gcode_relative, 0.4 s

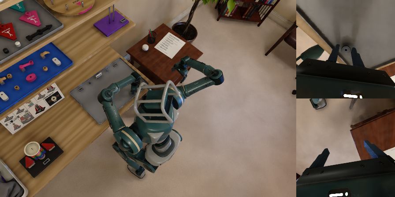R 169 -518 74, 0 0 -100, 99 -17 0, 110. L 342 -164 32, 0 0 -100, 65 -76 0, 38. Base. Camera -148 539 1553, 21 -43 -88, -74 -66 15

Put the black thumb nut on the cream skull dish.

T2 G91 G1 X0.0 Y0.0 Z0.0 A0.0 B0.0 C0.0 S0.0
